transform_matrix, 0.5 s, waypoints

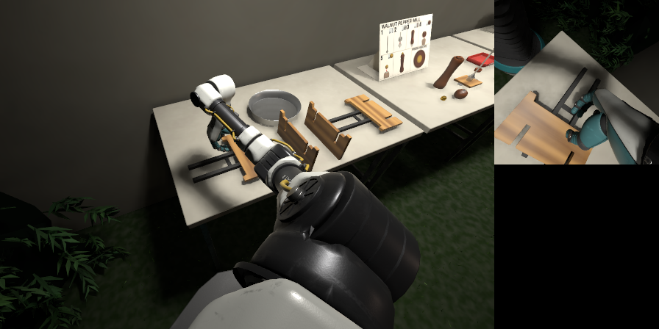R 427 -516 115, -26 -43 -86, 43 75 -51, 32, tips 15 23 125, 24 70 125, 6 70 125, -10 40 66, -21 39 60. Base. Head -55 50. Camera 35 -69 702, 37 -52 -77, -82 -57 0
matrix: -0.866 0.427 -0.260 0.427 0.500 0.749 -0.435 -0.516 0.009 -0.507 -0.862 0.115; gripper: 0.032; thumb: 0.015 0.023 0.125; index: 0.024 0.070 0.125; middle: 0.006 0.070 0.125; ring: -0.010 0.040 0.066; little: -0.021 0.039 0.060
base: 0.000 0.000 0.000
head: -0.961 0.874

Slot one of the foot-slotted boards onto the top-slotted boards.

matrix: -0.856 0.406 -0.321 0.417 0.518 0.673 -0.528 -0.546 0.002 -0.618 -0.786 0.035; index: 0.024 0.070 0.126; middle: 0.006 0.070 0.126
